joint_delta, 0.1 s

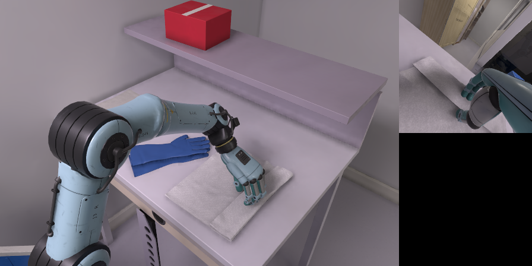R joints -54 -8 25 105 -42 69 114, 633 307 24, 3 -2 -100, 77 -64 4, 32, tips 18 31 148, 25 80 149, 5 81 149, -15 80 145, -33 83 130. Camera 457 -380 788, 3 79 -61, 100 -4 0

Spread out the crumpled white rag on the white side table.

R504499501501496497500492t500504500i500496500m500495500r500494500l500495500
